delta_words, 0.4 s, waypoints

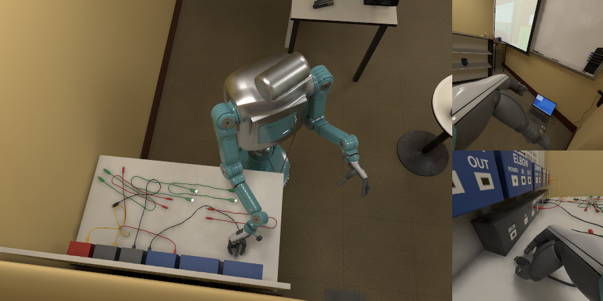R -27 1761 176, -4 70 -71, -100 0 7, 18, tips 15 24 124, 16 70 126, 6 43 74. L 521 1589 442, -37 58 -73, -89 0 45, 96, tips 15 12 123, 21 -106 124, 4 -106 125. Base. Camera 1781, -4 92 38, 100 4 0

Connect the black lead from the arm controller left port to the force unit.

R down 10 away 1 tipaway 0 close 1t500501500i499498500m500500500 L right 0 B500500500
